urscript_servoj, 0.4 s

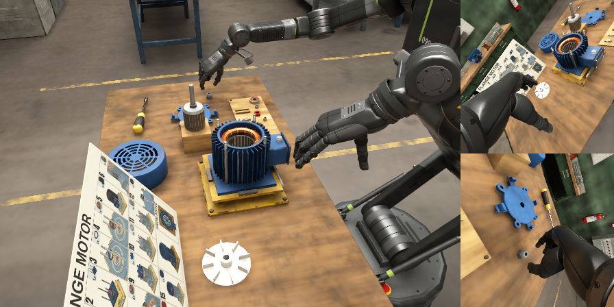R joints 45 45 -36 63 52 -49 -26, 617 -451 59, 14 -32 -94, 91 41 0, 25, tips 15 19 124, 15 75 125, 6 43 74, -10 40 66, -22 39 60. L joints 51 57 -26 110 71 -86 11, 476 294 282, 0 0 -100, -91 42 0, 96, tips 15 11 124, 21 -102 126, 4 -105 125, -12 -105 121, -28 -103 103. Torso joints 304. Base. Camera 746 740 702, -13 -76 -64, -98 18 -1
servoj([0.7917, 0.7824, -0.6291, 1.1067, 0.8998, -0.8505, -0.4608]) # right
rq_move(189) # right
set_thumb([0.015, 0.019, 0.124]) # right
set_index([0.015, 0.075, 0.125]) # right
set_middle([0.006, 0.043, 0.074]) # right
set_ring([-0.010, 0.040, 0.066]) # right
set_little([-0.022, 0.039, 0.060]) # right
servoj([0.8978, 1.0002, -0.4555, 1.9264, 1.2309, -1.5057, 0.1914]) # left
rq_move(0) # left
set_thumb([0.015, 0.011, 0.124]) # left
set_index([0.021, -0.102, 0.126]) # left
set_middle([0.004, -0.105, 0.125]) # left
set_ring([-0.012, -0.105, 0.121]) # left
set_little([-0.028, -0.103, 0.103]) # left
set_torso([0.304])
set_base([0.000, 0.000, 0.0000])

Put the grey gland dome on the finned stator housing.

servoj([0.7789, 0.7519, -0.6345, 1.0532, 0.8995, -0.8026, -0.4892]) # right
rq_move(187) # right
set_middle([0.006, 0.044, 0.075]) # right
set_little([-0.021, 0.040, 0.060]) # right
set_index([0.021, -0.104, 0.125]) # left
set_middle([0.004, -0.105, 0.126]) # left
set_base([0.000, 0.000, -0.0003])
